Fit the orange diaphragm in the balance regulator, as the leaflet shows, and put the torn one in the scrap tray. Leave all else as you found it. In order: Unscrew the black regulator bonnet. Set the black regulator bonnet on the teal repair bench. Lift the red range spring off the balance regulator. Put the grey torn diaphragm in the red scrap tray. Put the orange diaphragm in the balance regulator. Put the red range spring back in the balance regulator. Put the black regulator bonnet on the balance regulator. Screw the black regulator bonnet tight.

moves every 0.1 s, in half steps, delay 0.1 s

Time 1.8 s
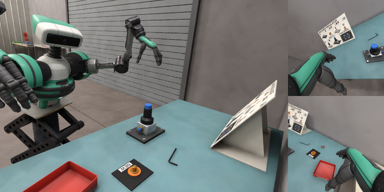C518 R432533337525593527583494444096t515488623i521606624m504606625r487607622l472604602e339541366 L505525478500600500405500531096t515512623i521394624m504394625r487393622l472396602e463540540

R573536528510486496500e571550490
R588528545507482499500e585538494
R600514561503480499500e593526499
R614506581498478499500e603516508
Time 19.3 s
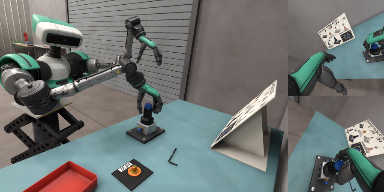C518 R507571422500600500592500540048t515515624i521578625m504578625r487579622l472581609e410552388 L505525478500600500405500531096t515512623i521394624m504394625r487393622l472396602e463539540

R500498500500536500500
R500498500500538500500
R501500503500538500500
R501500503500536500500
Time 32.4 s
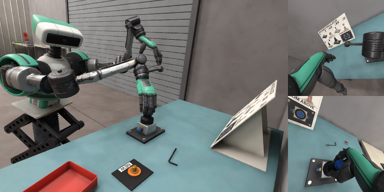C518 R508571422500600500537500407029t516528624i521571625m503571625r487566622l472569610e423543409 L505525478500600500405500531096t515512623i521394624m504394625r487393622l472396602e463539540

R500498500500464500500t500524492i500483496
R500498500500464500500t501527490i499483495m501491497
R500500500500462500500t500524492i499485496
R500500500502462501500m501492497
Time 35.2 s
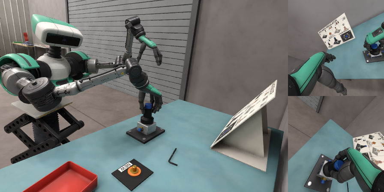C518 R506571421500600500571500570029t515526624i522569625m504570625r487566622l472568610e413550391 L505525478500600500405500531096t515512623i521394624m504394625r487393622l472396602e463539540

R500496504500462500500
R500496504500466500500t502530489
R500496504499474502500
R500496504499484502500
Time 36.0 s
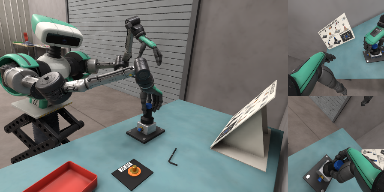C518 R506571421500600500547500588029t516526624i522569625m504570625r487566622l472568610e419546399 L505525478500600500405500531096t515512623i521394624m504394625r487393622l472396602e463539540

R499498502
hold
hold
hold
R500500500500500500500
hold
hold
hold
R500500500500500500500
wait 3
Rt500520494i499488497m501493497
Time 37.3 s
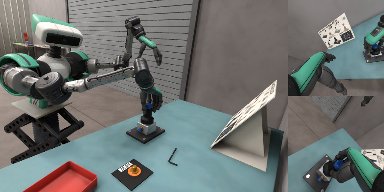C518 R506571421500600500547500588029t515526624i522570625m504571625r487566622l472568610e419546399 L505525478500600500405500531096t515512623i521394624m504394625r487393622l472396602e463539540

R499498502t500508498i499496499m500497499
R500496504t500499500i500501500m500501500
R500496504t500499500i500501500r500502500l500502500
R498496504t500499500i500502500m500502500r500503500l500503500
Rt500499500i500502500m500503500r500503500l500504500
Rt500496499i500505500m500505500r500506500l500506500
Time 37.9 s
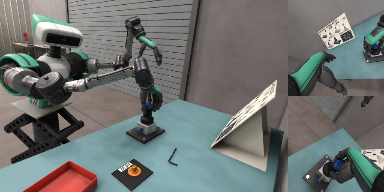C518 R506570421500600500547500588034t515523624i522572625m504572625r487567622l472570610e419546399 L505525478500600500405500531096t515512623i521394624m504394625r487393622l472396602e463539540

Rt500491499i500506500m500506500r500511500l500510500
Rt500492500m500504500
Rt500496501
Rm500500501
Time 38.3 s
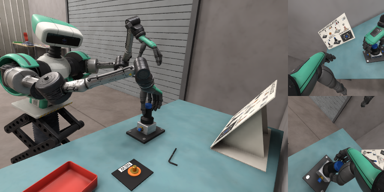C518 R506570422500600500547500588047t515516624i522578625m504578625r487577622l472579610e419546399 L505525478500600500405500531096t515512623i521394624m504394625r487393622l472396602e463539540

R500500500500508500500
R500500500500516500500
R497498501500524500500
R499498502500532500500
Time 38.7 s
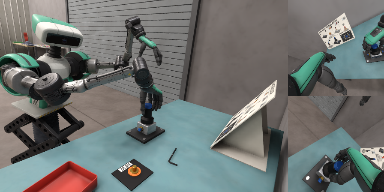C518 R506571422500600500552500586048t515515625i522578625m504578626r487579622l472581610e418547398 L505525478500600500405500531096t515512623i521394624m504394625r487393622l472396602e463539540

R499500502500536500500
R499500502500536500500
R500498500500536500500
R500498500500536500500
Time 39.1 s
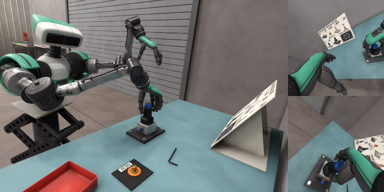C518 R506570422500600500572500570048t515515625i521578625m504578626r487579622l472581610e413550392 L505525478500600500405500531096t515512623i521394624m504394625r487393622l472396602e463539540

R500500500500536500500
R499500502500536500500e485496483
R499500502500538500500
R499498502500538500500
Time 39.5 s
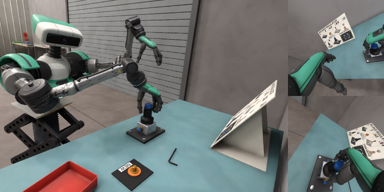C518 R507571422500600500588500548048t515515625i521578625m504578626r487579622l472581610e410551388 L505525478500600500405500531096t515512623i521394624m504394625r487393622l472396602e463539540

R500498500500536500500
R502498501500536500500
R501500503500536500500
R499498502500536500500
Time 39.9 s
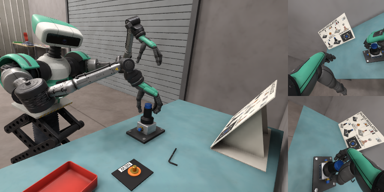C518 R507571422500600500598500521048t515515625i521578625m504578626r487579622l472581610e409550387 L505525478500600500405500531096t515512623i521394624m504394625r487393622l472396602e463539540

R499500502500536500500
R500500500500536500500
R499500502500536500500
R499498502500536500500
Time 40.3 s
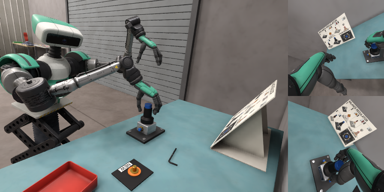C518 R507571422500600500600500494048t515515625i521578625m504578626r487579622l472581610e410549388 L505525478500600500405500531096t515512623i521394624m504394625r487393622l472396602e463539540

R500498500498536499500e511486511
R502498501498536499500
R501500503500536500500
R500500500500536500500
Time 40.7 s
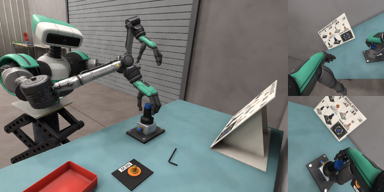C518 R507570422500600500594500467048t515515625i521578625m504578626r487579622l472581610e412547390 L505525478500600500405500531096t515512623i521394624m504394625r487393622l472396602e463539540

R500500500499536502500
R500500500499536502500
R502500501500536500500
R500498500500536500500
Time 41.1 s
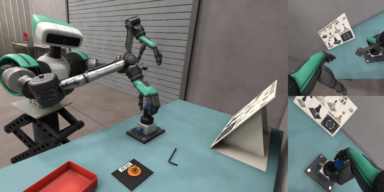C518 R507571422500600500582500442048t515515625i521578625m504578626r487579622l472581610e416546395 L505525478500600500405500531096t515512623i521394624m504394625r487393622l472396602e463539540

R500498500500536500500
R500500500498536499500
R500500500498536499500e518486531
R500500500499536502500
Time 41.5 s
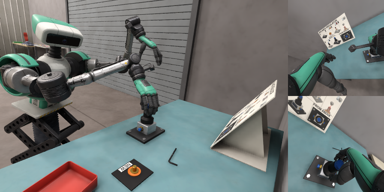C518 R507571422500600501565500424048t515515625i521578625m504578626r487579622l472581610e419545400 L505525478500600500405500531096t515512623i521394624m504394625r487393622l472396602e463539540

R500498500500536500500
R499500502500536500500
R500500500500530500500
R500500500499522502500
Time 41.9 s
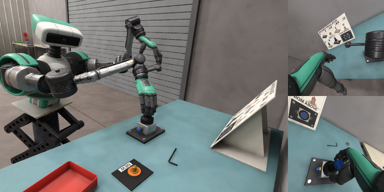C518 R507571422500600500542500409048t515515625i521578625m504578626r487579622l472581610e423543408 L505525478500600500405500531096t515512623i521394624m504394625r487393622l472396602e463539540

hold
R500498500498504499500
hold
Rt500506500i500495501m500494500r500494500l500496500
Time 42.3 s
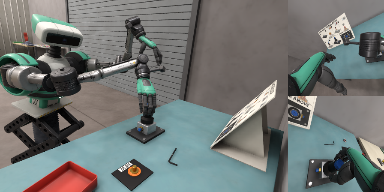C518 R508571422500600500529500404048t515515625i521578625m504578626r487579622l472581610e424542411 L505525478500600500405500531096t515512623i521394624m504394625r487393622l472396602e463539540

Rt500511500i500490501m500489500r500489500l500491500
Rt500503500i499497500m500498500r500494500l500494500
Rt501514497i499494498m500497498r500496500l500495500
Rt502525492i499489496m501494497
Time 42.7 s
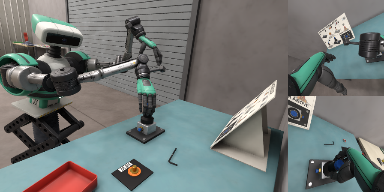C518 R508571422500600499529499404035t515522625i522572626m504573626r487571622l472575610e424542411 L505525478500600500405500531096t515512623i521394624m504394625r487393622l472396602e463539540

Rt504535486i500482495m501490497
Ri500482495
Rt503532487i499479494m500487496r500497500l500497500
R498498499502496501500m500486496r500496500l500496500
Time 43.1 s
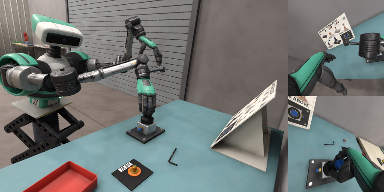C518 R508571422500600500529500404028t516529623i521571625m504573625r487570622l472572610e424542411 L505525478500600500405500531096t515512623i521394624m504394625r487393622l472396602e463539540

R498498499502488501500
R498498499500480500500
R497498501500472500500
R499498502500466500500
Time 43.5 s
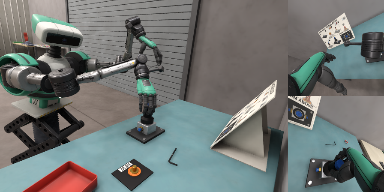C518 R508571422500600500537500407028t517529623i521571625m503572625r487566622l472568610e423543409 L505525478500600500405500531096t515512623i521394624m504394625r487393622l472396602e463539540

R499498502500464500500
R497498501501462498500e481502462
R498498499503462499500
R500498500502464501500t501530487
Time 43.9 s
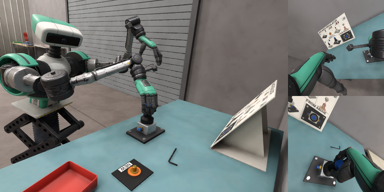C518 R507571422500600500560500420028t517529623i521571625m503572625r487566622l472568610e420544401 L505525478500600500405500531096t515512623i521394624m504394625r487393622l472396602e463539540

R500498500500464500500
R499498502500464500500t501530488i500481495m501488497
R499498502500464500500
R500498500500462500500t501529489i500482495
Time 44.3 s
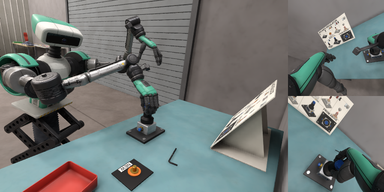C518 R507571422500600500578500437028t516528623i521571625m503571625r487566622l472568610e416545395 L505525478500600500405500531096t515512623i521394624m504394625r487393622l472396602e463539540

R500498500500462500500t501527489i499483495m501489496
R500498500501464498500t501525491i499484496
R499498502503464499500t501524492i499485496m501490497e484502481
R499498502502464501500t501523492i500486496
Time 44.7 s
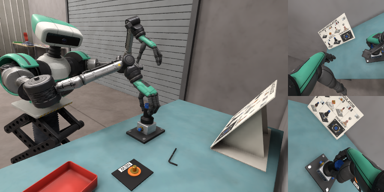C518 R507571422500600499592500461028t515528623i521570625m504571625r487566622l472568610e412547391 L505525478500600500405500531096t515512623i521394624m504394625r487393622l472396602e463539540

R499498502500464500500m501491497
R499500502500464500500i500487497
R499498502500462500500t502526491i499486496m501490497
R499498502502462501500t502528490i499484496
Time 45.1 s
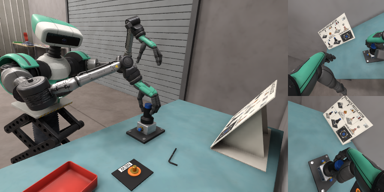C518 R507571422500600500599500487028t515527624i521570625m504571625r487566622l472568610e410548388 L505525478500600500405500531096t515512623i521394624m504394625r487393622l472396602e463539540

R499500502502464501500t502529489m500489496
R499500502500464500500
R501500503500464500500t503528489
R501500503500464500500t503528490m501490497
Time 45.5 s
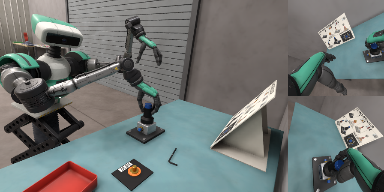C518 R507571422500600500598500518028t515527624i521570625m503571625r487566622l472568610e409550387 L505525478500600500405500531096t515512623i521394624m504394625r487393622l472396602e463539540

R501500503500462500500
R501500503500462500500
R501498503502464501500t501527490i500486496m501491497
R499498502502464501500t501525491i500487496e511492511
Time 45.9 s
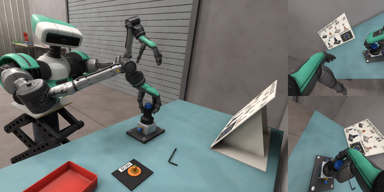C518 R507571422500600500589500545028t516527624i521569625m504570625r487566622l472568610e410551388 L505525478500600500405500531096t515512623i521394624m504394625r487393622l472396602e463539540

R501498503500462500500t501524492
R500496504500462500500t501525491
R500496504500464500500t501526491
R500496504500464500500t501527490i499487496
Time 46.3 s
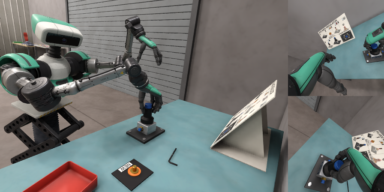C518 R507571421500600500574500567028t516526624i521569625m504570625r487566622l472568610e413550391 L505525478500600500405500531096t515512623i521394624m504394625r487393622l472396602e463539540

R500494504500462500500t501528490i499486496
R500494504500466500500
R500494504500474500500
R500494504500482500500
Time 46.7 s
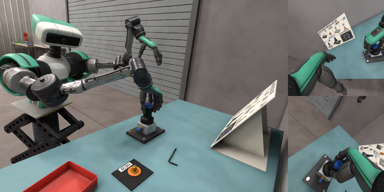C518 R507571421500600500554500584028t516526624i521569625m504570625r487566622l472568610e417547397 L505525478500600500405500531096t515512623i521394624m504394625r487393622l472396602e463539540

hold
hold
R499498502
hold
hold
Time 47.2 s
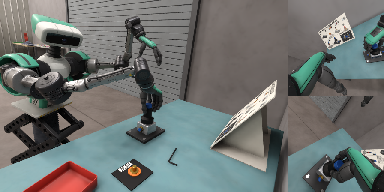C518 R507571421501600500547500588028t516527624i521569625m504570625r487566622l472568610e419546399 L505525478500600500405500531096t515512623i521394624m504394625r487393622l472396602e463539540

hold
R500500500500500500500
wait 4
Rt500515496i500492498m500495498
Rt500499500i500499500m500499500
Ri500501500m500501500r500501500l500501500
Rt500499500i500502500m500502500r500502500l500502500
Rt500499500i500502500m500502500r500503500l500503500
Rt500498500i500503500m500503500r500504500l500504500
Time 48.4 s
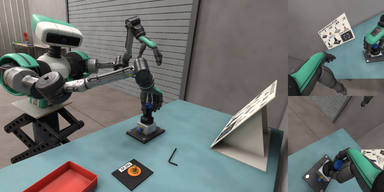C518 R507571421501600500547500588032t517524624i521571625m504572625r487567622l472569610e419546399 L505525478500600500405500531096t515512623i521394624m504394625r487393622l472396602e463539540

Rt499490500i500508500m500507500r500511500l500512500
Ri500506500m500505500r500510500
Rt499494500i500503500
hold
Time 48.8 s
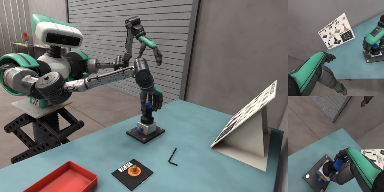C518 R507571421501600500547500588046t516517624i521578625m504578625r487576622l472579610e419546399 L505525478500600500405500531096t515512623i521394624m504394625r487393622l472396602e463539540

R499496502500504500500l500500499
R498494506500512500500
R498494504499520502500
R499496502499530502500
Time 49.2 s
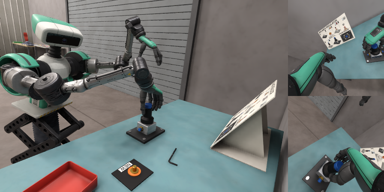C518 R506570422500600500552500585048t516515624i521578625m504578625r487579622l472581609e418547398 L505525478500600500405500531096t515512623i521394624m504394625r487393622l472396602e463539540

R501498503500536500500
R499500502501536498500
R499500502501536498500
R500500500500536500500
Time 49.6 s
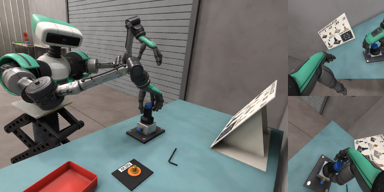C518 R507570422500600500572500569048t516515624i521578625m504578625r487579622l472581609e414549393 L505525478500600500405500531096t515512623i521394624m504394625r487393622l472396602e463539540

R500500500500536500500
R499500502500536500500
R499500502500536500500e486494486
R500498500500536500500
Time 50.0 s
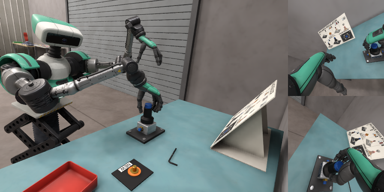C518 R507570422500600500588500547048t516515624i521578625m504578625r487579622l472581609e411551389 L505525478500600500405500531096t515512623i521394624m504394625r487393622l472396602e463539540

R500498500500536500500
R501500503500538500500
R501500503500538500500
R500498500500536500500
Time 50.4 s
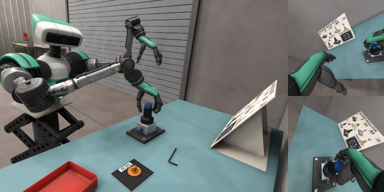C518 R507570422500600500598500520048t516515624i521578625m504578625r487579622l472581609e409549387 L505525478500600500405500531096t515512623i521394624m504394625r487393622l472396602e463539540

R500498500500536500500
R499500502500536500500
R499500502500536500500
R501498503500536500500
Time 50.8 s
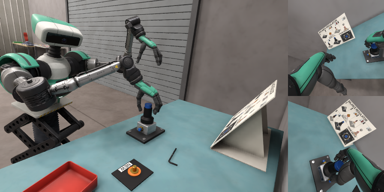C518 R507570422500600500600500493048t516515624i521578625m504578625r487579622l472581609e410549388 L505525478500600500405500531096t515512623i521394624m504394625r487393622l472396602e463539540

R502500501500536500500
R500500500500536500500e513486512
R500500500498536499500
R500500500497536501500
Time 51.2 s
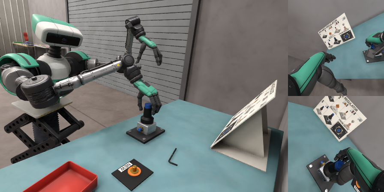C518 R507570422500600500594500466048t516515624i521578625m504578625r487579622l472581609e412547390 L505525478500600500405500531096t515512623i521394624m504394625r487393622l472396602e463539540

R502498501499536502500
R501498503500536500500
R499500502500536500500
R500500500500536500500
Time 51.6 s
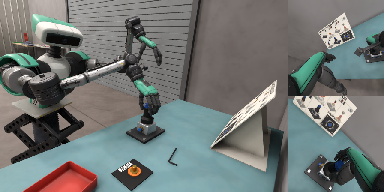C518 R508570422500600500581500442048t516515624i521578625m504578625r487579622l472581609e415545394 L505525478500600500405500531096t515512623i521394624m504394625r487393622l472396602e463539540

R500500500500536500500
R500500500500536500500
R500500500497536501500
R500500500497536501500
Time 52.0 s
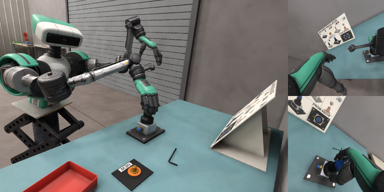C518 R508571422500600500562500422048t516515624i521578625m504578625r487579622l472581609e419544400 L505525478500600500405500531096t515512623i521394624m504394625r487393622l472396602e463539540

R500500500500536500500e517486533
R500500500500536500500
R500498500500532500500
R500498500500524500500
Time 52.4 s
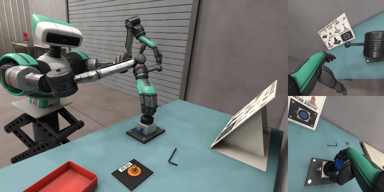C518 R508571422500600500539500408048t516515624i521578625m504578625r487579622l472581609e423542407 L505525478500600500405500531096t515512623i521394624m504394625r487393622l472396602e463539540

R500498500500516500500
hold
hold
hold
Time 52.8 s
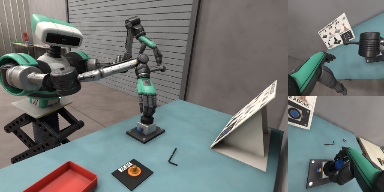C518 R508571422500600500529500404048t516515624i521578625m504578625r487579622l472581609e424542412 L505525478500600500405500531096t515512623i521394624m504394625r487393622l472396602e463539540

Rt499506500i500495500m500494500r500494500l501492500
Rt499511500i500489500m500489500r500488499l501488500
Rt500505500i500498500m500499500r500494499l500495500
Rt501515497i499494499m500497499r500497500l500498500
Rt503525492i499488497m500495498
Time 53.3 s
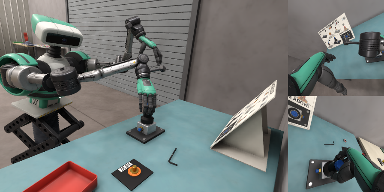C518 R508571422500600500530500404035t515523624i521573625m504573626r487570621l472572609e424541411 L505525478500600500405500531096t515512623i521394624m504394625r487393622l472396602e463539540

Rt504533487i499482495m500491497
Rt503529488i499482495m501490497
Rt503531487i499478494m501486496r500496500l500496500
R498498499500496500500r500495500
R498500499500490500500t503531487i499477493m501485496l500496500
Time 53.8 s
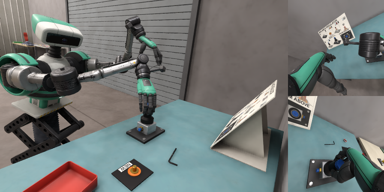C518 R508571422500600500530500405028t516529623i521572625m504573625r487570622l473572609e424542412 L505525478500600500405500531096t515512623i521394624m504394625r487393622l472396602e463539540

R498500499500480500500t502532487
R500500500500470500500
R500500500500464500500
R498500499500464500500t502532487i500479494m501487496
